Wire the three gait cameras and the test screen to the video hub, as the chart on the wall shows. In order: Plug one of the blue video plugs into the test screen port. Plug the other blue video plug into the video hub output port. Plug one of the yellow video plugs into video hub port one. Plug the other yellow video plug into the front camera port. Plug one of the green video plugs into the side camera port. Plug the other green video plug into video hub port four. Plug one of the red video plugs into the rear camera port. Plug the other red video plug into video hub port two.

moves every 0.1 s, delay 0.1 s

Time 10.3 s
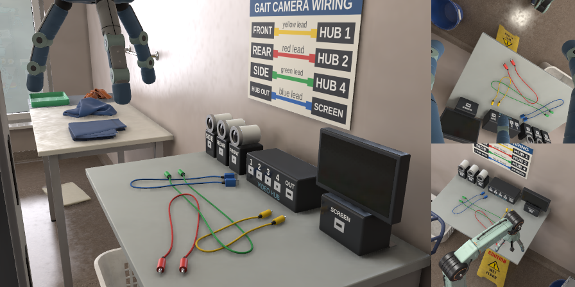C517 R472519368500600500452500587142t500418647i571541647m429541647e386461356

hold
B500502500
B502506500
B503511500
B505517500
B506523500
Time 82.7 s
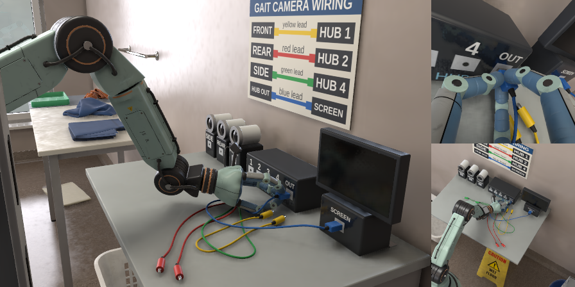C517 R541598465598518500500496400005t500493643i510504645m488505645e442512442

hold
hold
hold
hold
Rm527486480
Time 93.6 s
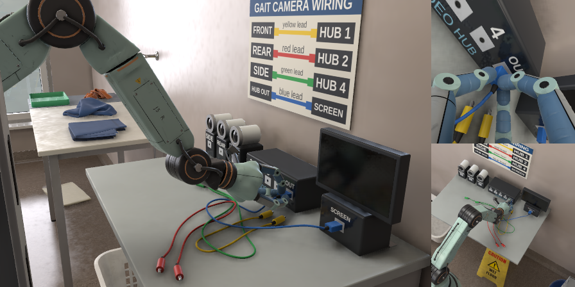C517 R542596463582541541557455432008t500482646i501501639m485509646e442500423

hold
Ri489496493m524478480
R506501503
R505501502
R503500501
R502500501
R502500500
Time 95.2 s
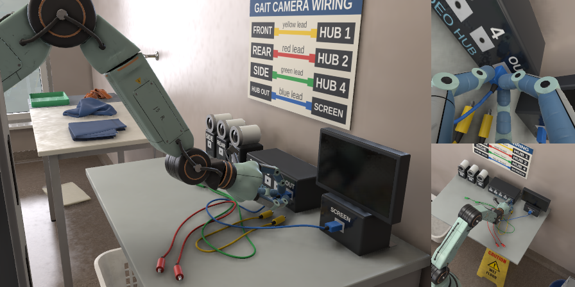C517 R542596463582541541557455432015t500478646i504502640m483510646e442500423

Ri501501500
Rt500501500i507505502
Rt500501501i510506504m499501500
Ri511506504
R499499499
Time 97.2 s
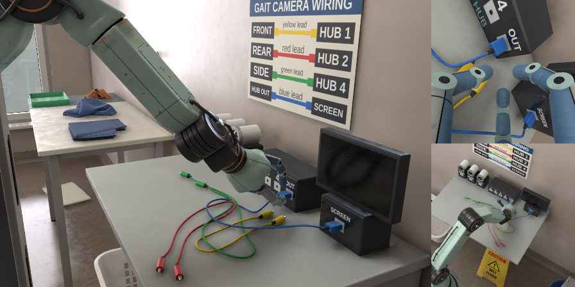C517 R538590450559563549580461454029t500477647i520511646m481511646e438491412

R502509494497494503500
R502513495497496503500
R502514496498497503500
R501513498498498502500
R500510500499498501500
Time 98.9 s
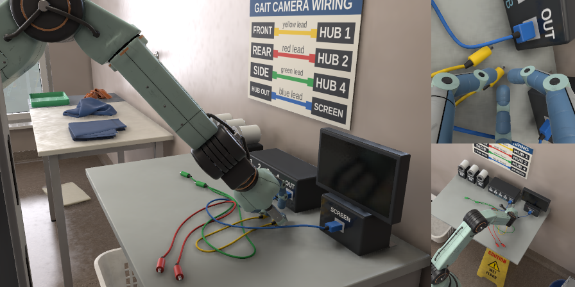C517 R538602448551570550585464462009t500486643i510506643m490506642e444498411

R501507500t500494503i508504504m492504504
R501504500m492504504
Rt500492504m491504505
Rm496502502
hold
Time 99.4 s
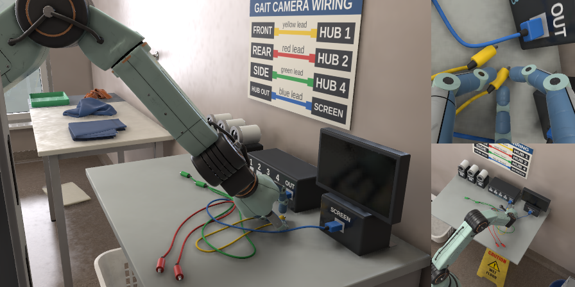C517 R539604448552569550585464462021t500482646i517509646m484510647e445499411

Rt500496502
Rt500502501i496498500m504497500
R500502500t500503501
Rt500504500i496498500m505497500
Ri496498500
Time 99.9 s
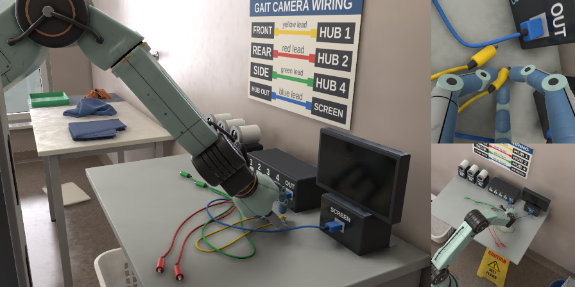C517 R539604448552569550585464462015t500485647i514508646m486508647e445499411

Rt500499500i496498500m500500499
Ri496498500
Ri496498500m500499499
Ri496498500
Ri496497500m500499500
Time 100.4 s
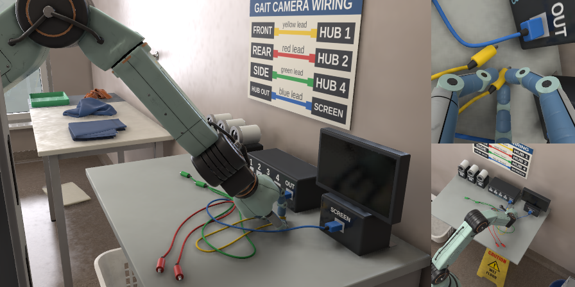C517 R539604448552569550585464462012t500485646i508505647m486509647e445499411

Ri495497500
Rt500502499i496498497m504497498
Rt500506498i492496495m508495496
hold
hold
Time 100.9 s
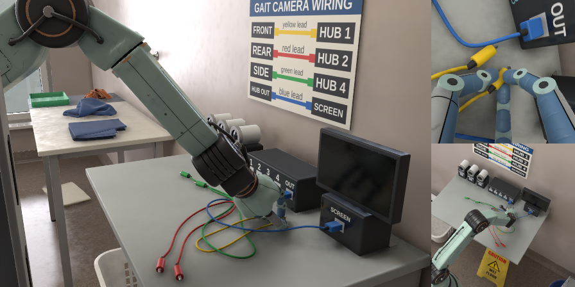C517 R539604448552569550585464462008t500486646i507504647m488508646e445499411

hold
R500500500
R500498500
R500496500
R500494500
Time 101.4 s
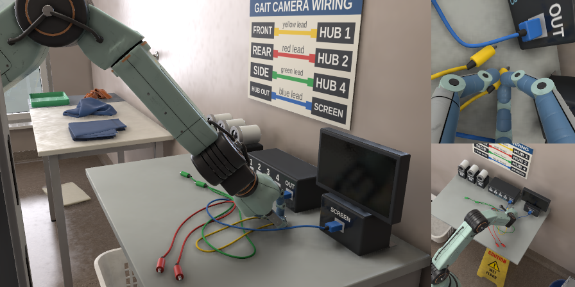C517 R539603448552569550585464462002t500488646i503502644m490507645e444499411

R501493500t500504498i496498498m505496497
R501494499t500505498i495497497m506496497
R500495499t500502501i500500502m500499502
Ri501501502m500500502
Rt500503501i501501502m502499501
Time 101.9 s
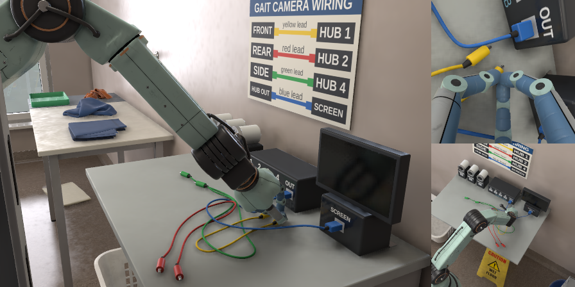C517 R539600448552569550585464462002t500489647i503502646m490506647e443497411

Rt500505500m504498500
Rt500506500m505497500
Rt500506499m505497499
Rt500504499
Rt500500498i501499499m501499498
Rt500494499i506502499m496502499
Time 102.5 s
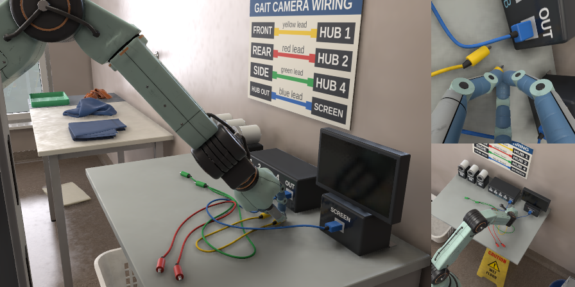C517 R539600448552570550585464462000t500492648i505504647m492504648e443497411

Rt500490499i510505499m493505499
Rt500491500i510505500m492505500
Rt500494500
hold
hold
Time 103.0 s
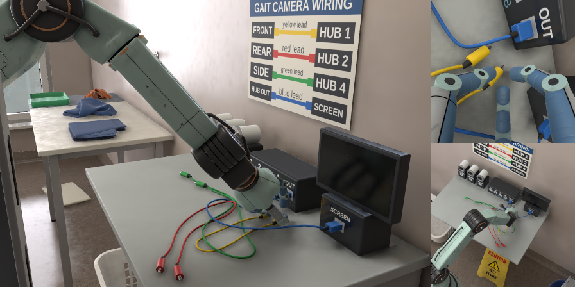C517 R539600448552570550585464462022t500481647i516509647m483510647e443497411

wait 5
R500501500
R501502500
R502504501500499500500
R501505501
R500506501500499500500
R499507501
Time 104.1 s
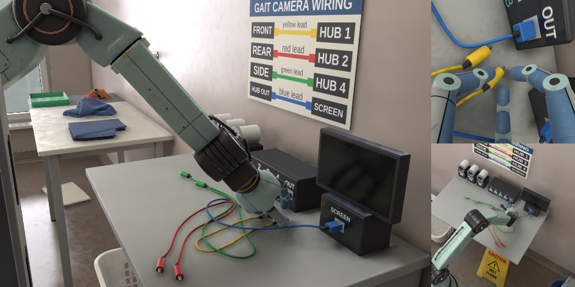C517 R539602448551570550585464463022t500481647i516509647m483510647e444499411

R500505501500499500500
R500503501
hold
R500502500
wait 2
Rt500501500i497499499m503498499
R500502500t500508497i489494495m511494495
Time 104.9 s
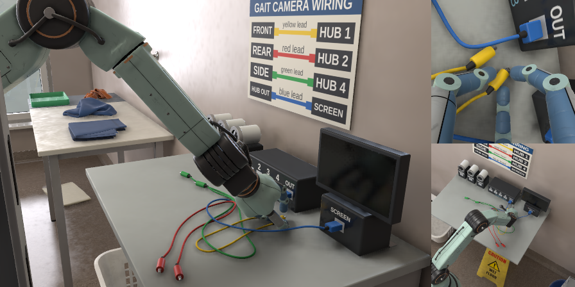C517 R539604448551569551586464463021t500482646i516509647m483510647e445500411

Rt500514493i482489489m518489489
Rt500514493i482489489m518489489
Rt500509496i493496496m511492494
R500502500
R500503500t500510496i494497498m511490493
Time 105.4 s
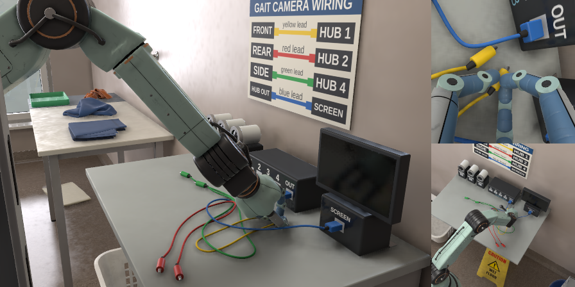C517 R539604448551569551586464464003t500488644i503502640m492508644e445500411

R500504500t500511495i493496497m512489492
Rt500508496i496498498m508491494
Rt500503498i501501501m503494497
R500504501t500501500i503502503m500495499
hold
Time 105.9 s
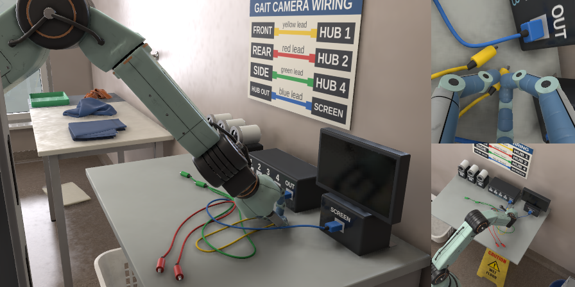C517 R539604448551569551586464464003t500487645i504502641m493509644e445500411

Rt500502499m501495499
Rm501496499
Rt500499500i503502501m498497500
Rt500497501i506504502m495499501
Rt500495502i508505503m493500502
R500502500m492500503
